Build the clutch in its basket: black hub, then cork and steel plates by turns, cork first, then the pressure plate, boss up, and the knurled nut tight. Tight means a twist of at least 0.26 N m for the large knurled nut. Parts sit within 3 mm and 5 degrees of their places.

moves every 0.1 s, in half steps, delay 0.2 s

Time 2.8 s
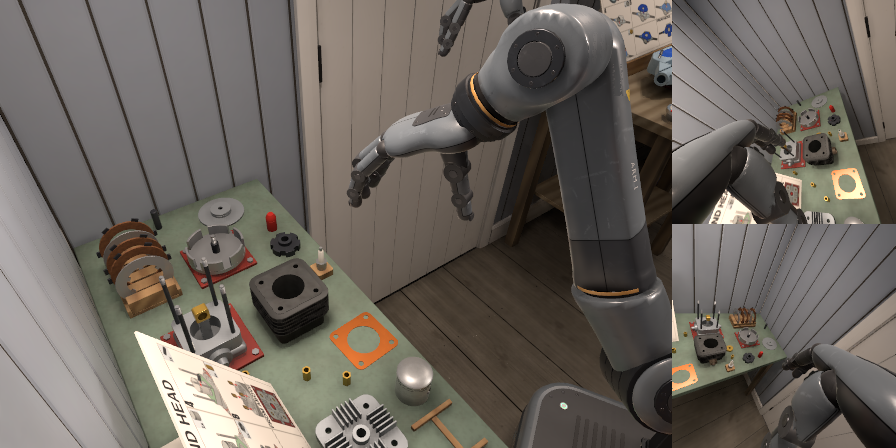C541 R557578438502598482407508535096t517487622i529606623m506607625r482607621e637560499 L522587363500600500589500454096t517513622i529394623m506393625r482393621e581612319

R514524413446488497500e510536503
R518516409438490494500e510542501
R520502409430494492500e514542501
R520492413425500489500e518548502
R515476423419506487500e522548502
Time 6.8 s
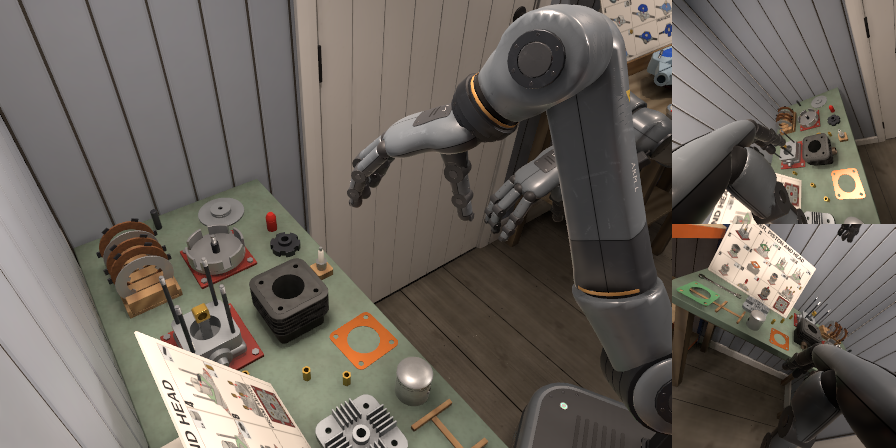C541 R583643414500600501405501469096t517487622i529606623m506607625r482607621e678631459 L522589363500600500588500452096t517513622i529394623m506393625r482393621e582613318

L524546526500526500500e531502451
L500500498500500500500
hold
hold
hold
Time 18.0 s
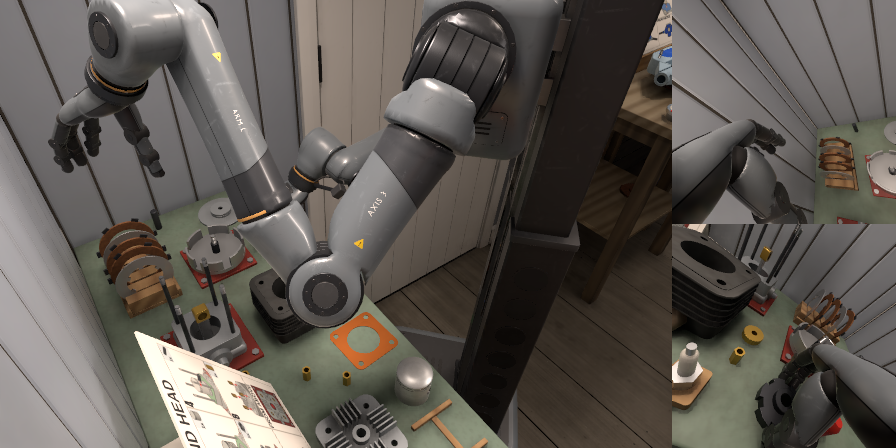C541 R469680443501600501409501459057t517509623i527583625m506582625r487540566e561633508 L424593392500600500593500464096t517513622i529394623m506393625r482393621e494613353

Ri499491499m500491498r500500497
Rr500500497
Rr500500497
R500498500
R500492500r500501497
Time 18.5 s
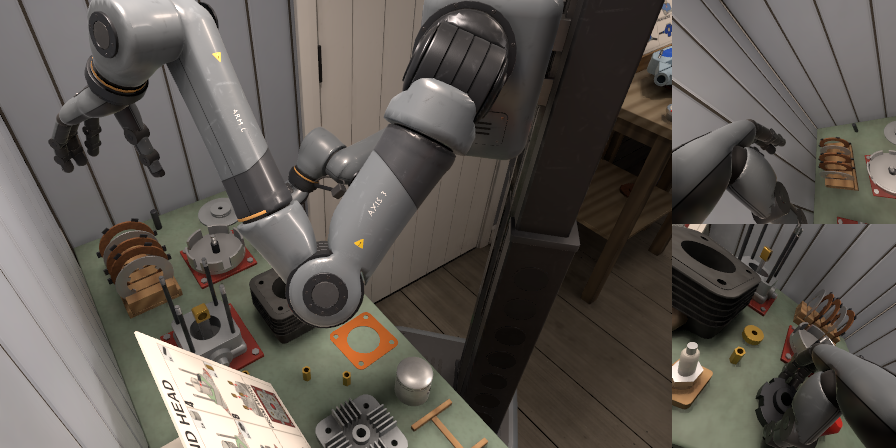C541 R469680443501600501409501459053t517512624i527582625m506582624r487540561e561633508 L424593392500600500593500464096t517513622i529394623m506393625r482393621e494613353

R498482500
R498470498
R500460498r500501499
R500448496
R498442496
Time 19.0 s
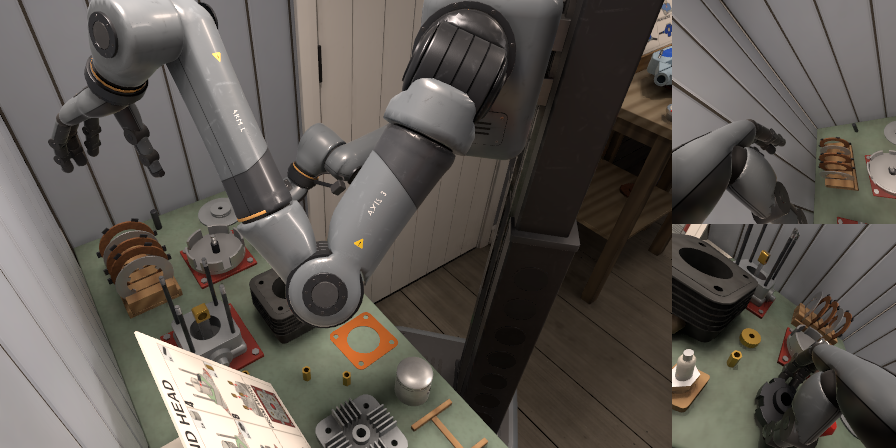C541 R468677443501600501409501459053t517512624i527582625m506582624r487541558e560633508 L424593392500600500593500464096t517513622i529394623m506393625r482393621e494613353

R492446497500498500500
R486452495
R477460494500498500500
R469470490500496500500
R459482491500494500500r500501499e454494498
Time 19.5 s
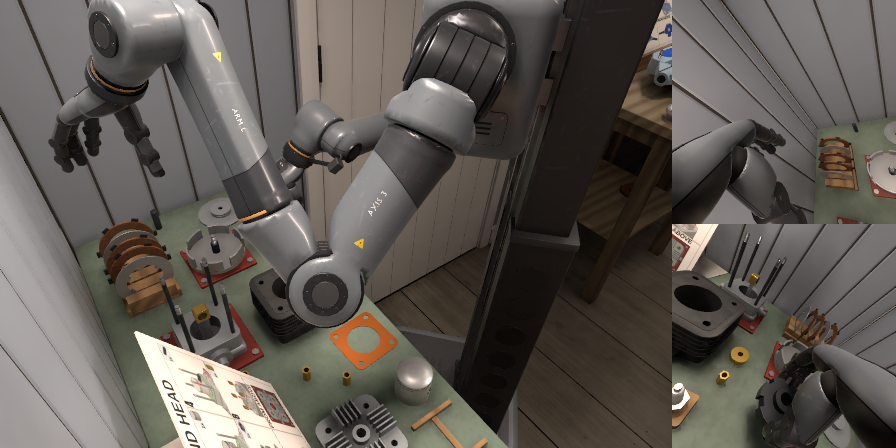C541 R466663441500600501409501458053t517512624i527582625m506582624r487542557e555633507 L424593392500600500593500464096t517513622i529394623m506393625r482393621e494613353

R451490490500494500500e441486511
R447494488500494500500e433482515
R445496488498494500500e437480509
R443498488498492500500e435476513
R443496490500492502500e437472511
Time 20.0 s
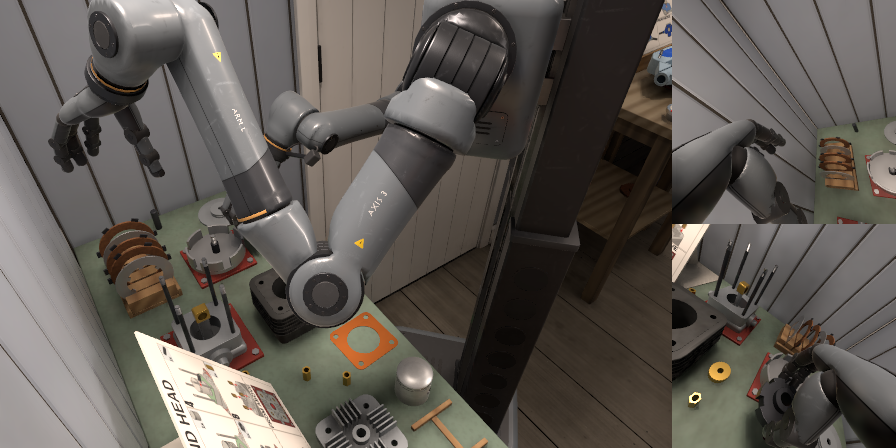C541 R454660439501600501412501453053t517512624i527582625m506582624r486543556e539629508 L424593392500600500593500464096t517513622i529394623m506393625r482393621e494613353

R445496490500494502500e440472507
R447496488498494500500e438466509
R453498490500494500500e448470504
R461498493500496502500e465480495
R475502492e477486494
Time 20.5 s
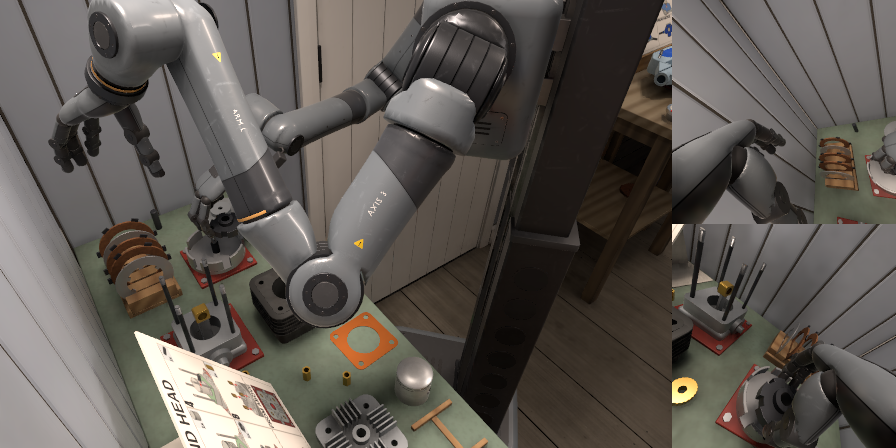C541 R438660436501600501415501447053t517512624i527582625m506582624r486543556e522621510 L424593392500600500593500464096t517513622i529394623m506393625r482393621e494613353

R486506495e484488499
R494504498500498500500
hold
hold
hold
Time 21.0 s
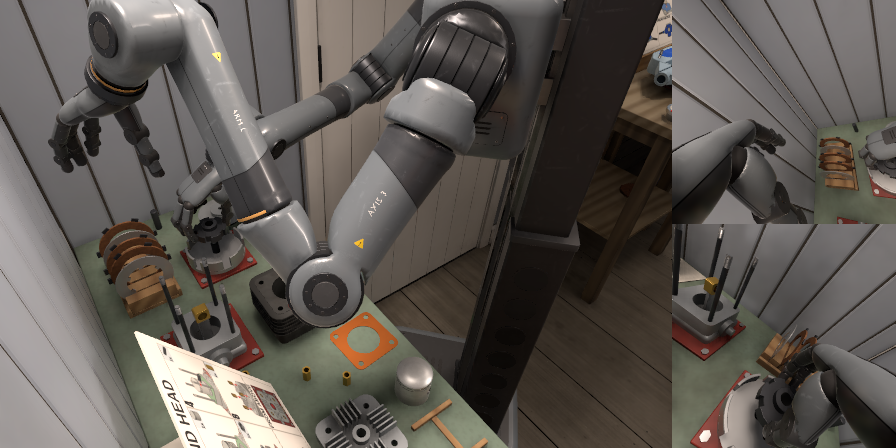C541 R433661434500600501416501446053t517512624i527582625m506582624r486543556e519619509 L424593392500600500593500464096t517513622i529394623m506393625r482393621e494613353

R502498500
R500502500
R500504500
R500506500
R502508500
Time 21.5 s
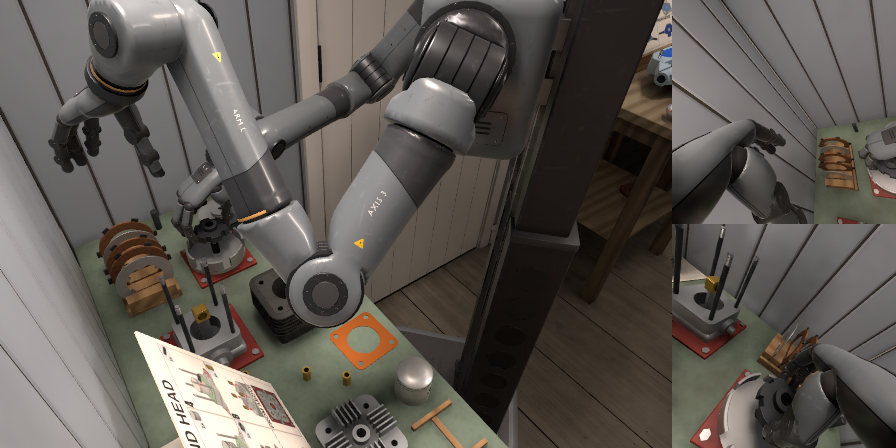C541 R433662434500600501416501446053t517512624i527582625m506582624r486543556e519619509 L424593392500600500593500464096t517513622i529394623m506393625r482393621e494613353

R502510500
R500510500e498498504
R500510500e495494508
R500510500e493492511
R502510500e493492509
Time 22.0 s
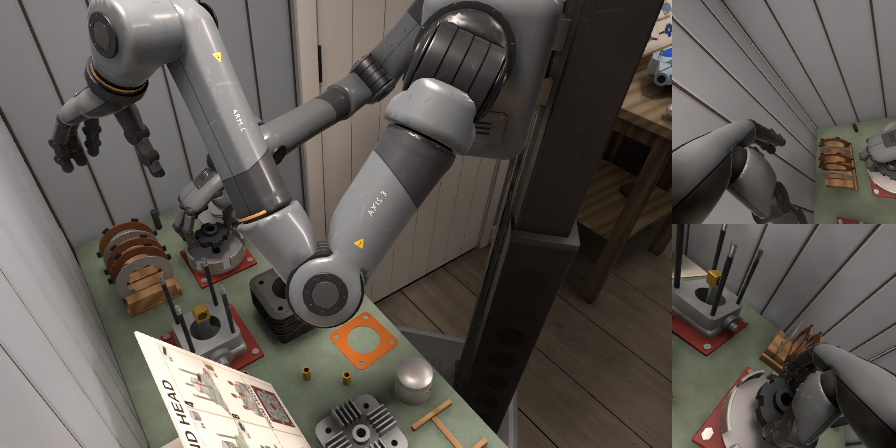C541 R433665434500600501416501446053t517512624i527582625m506582624r486543556e519619509 L424593392500600500593500464096t517513622i529394623m506393625r482393621e494613353

R500510500e496496504
R502510500e502500500
R502510500e502502498
R500510500e502502498
R500512500e502504498
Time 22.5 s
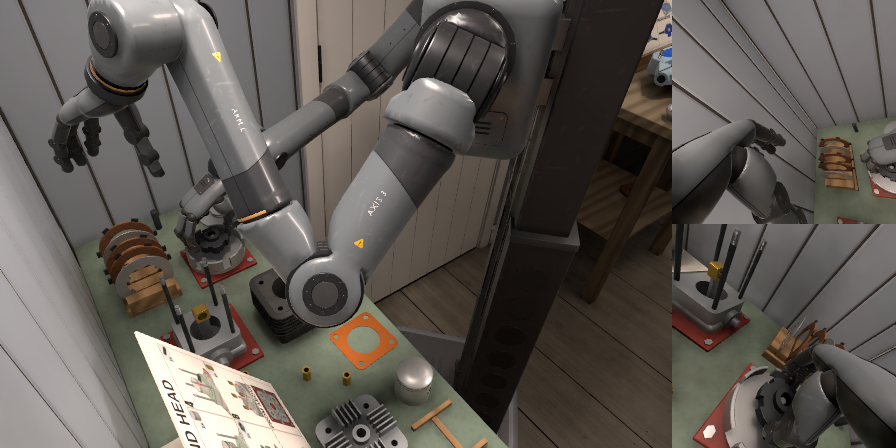C541 R433668434500600501416501445053t517511623i527582625m506581624r486543556e518618510 L424593392500600500593500464096t517513622i529394623m506393625r482393621e494613353

R498512500e504502498
R500512502e502502498
R500510502e502502500
R498508500e502502498
R498510500e502500498
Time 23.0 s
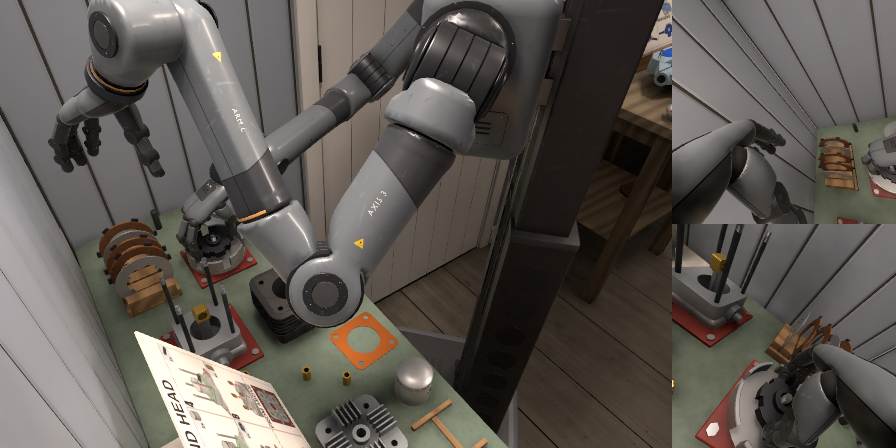C541 R433672434500600501416501445053t517511624i527582625m506581624r486543556e518618510 L424593392500600500593500464096t517513622i529394623m506393625r482393621e494613353

R498512500e500500498
R498512500e500500498
Re498500498
hold
Rm500494499
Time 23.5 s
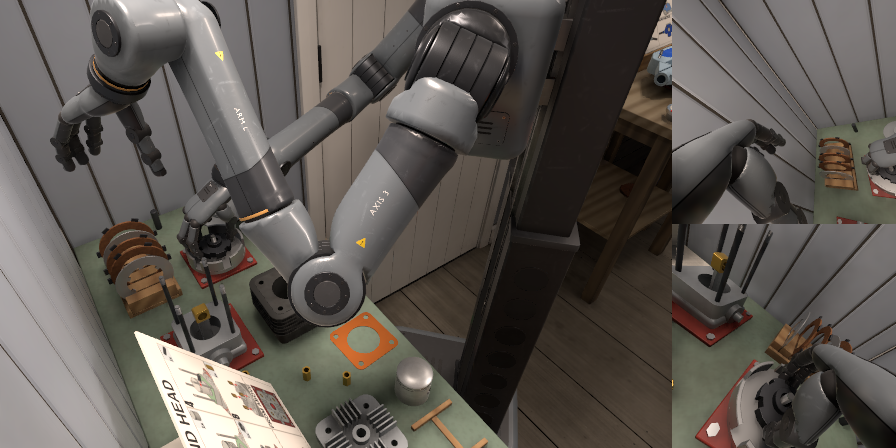C541 R433672434498600500416498446053t517511624i527581625m506580624r486543556e519619510 L425593392500600500593500464096t517513622i529394623m506393625r482393621e494613353

R498510502
hold
R498508502
R498506502
R498502502
R498500502
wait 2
R498502502t500513499i500495500m500495500
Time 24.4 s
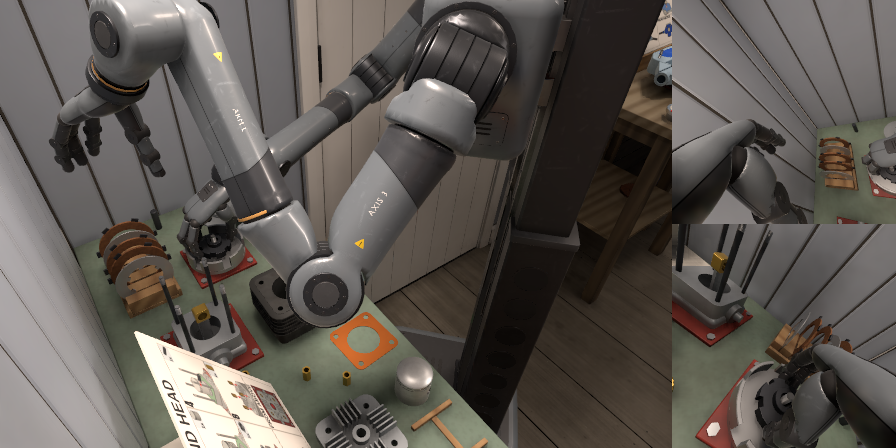C541 R433672434499600500416499445053t517511624i527582625m506580624r486543556e519619510 L424593392500600500593500464096t517513622i529394623m506393625r482393621e494614353

R498504502t500504500i500498500m500498500
Rt500499500i500501500m500501500
Rt500499500i500501500
Rt500498500i500502500m500503500
Rt500498500i500502500m500504500
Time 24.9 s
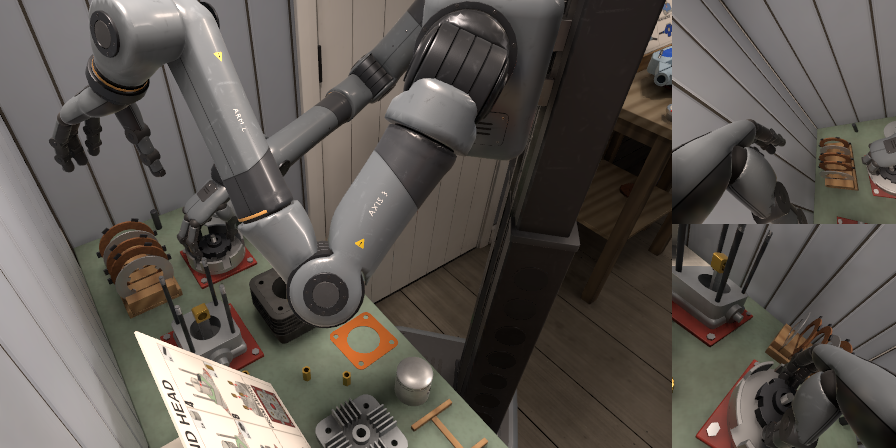C541 R433672434499600500416499445056t517509624i527583625m506581624r486543556e519619510 L424593392500600500593500464096t517513622i529394623m506393625r482393621e494614353

Rt500497500i500503500m500505500
Rt500497500m500506499
Rt500498500m500506499
Rm500507499
hold
R496504502m500508500
